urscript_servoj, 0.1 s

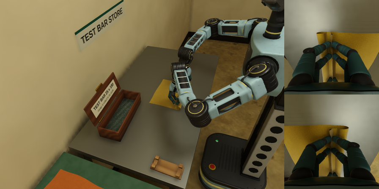R joints 80 22 -95 98 -100 83 77, 429 -28 31, -1 0 -100, -100 1 1, 0, tips 19 -7 132, 19 8 132, -19 6 133, -19 -10 132. L joints 59 40 -71 109 -112 96 63, 428 133 32, -1 1 -100, 100 -1 -1, 0, tips 19 7 132, 19 -9 132, -19 -6 132, -19 9 132. Torso joints 655. Base. Camera 222 992 849, 33 -68 -66, -92 -39 -7
servoj([1.3953, 0.3879, -1.6526, 1.7025, -1.7484, 1.4489, 1.3431]) # right
rq_move(255) # right
set_thumb([0.019, -0.007, 0.132]) # right
set_index([0.019, 0.008, 0.132]) # right
set_middle([-0.019, 0.006, 0.133]) # right
set_ring([-0.019, -0.010, 0.132]) # right
servoj([1.0337, 0.7028, -1.2409, 1.9049, -1.9615, 1.6742, 1.1080]) # left
rq_move(255) # left
set_thumb([0.019, 0.007, 0.132]) # left
set_index([0.019, -0.009, 0.132]) # left
set_middle([-0.019, -0.006, 0.132]) # left
set_ring([-0.019, 0.009, 0.132]) # left
set_torso([0.655])
set_base([0.000, 0.000, 0.0000])

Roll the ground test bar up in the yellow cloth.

servoj([1.3903, 0.3853, -1.6568, 1.6905, -1.7580, 1.4390, 1.3368]) # right
set_thumb([0.019, 0.010, 0.124]) # right
set_index([0.019, -0.014, 0.120]) # right
set_middle([-0.019, -0.018, 0.119]) # right
set_ring([-0.019, 0.014, 0.120]) # right
servoj([1.0302, 0.6980, -1.2458, 1.8913, -1.9731, 1.6624, 1.1006]) # left
set_thumb([0.019, -0.009, 0.124]) # left
set_index([0.019, 0.013, 0.120]) # left
set_middle([-0.019, 0.015, 0.120]) # left
set_ring([-0.019, -0.014, 0.120]) # left
set_base([0.000, 0.000, 0.0001])
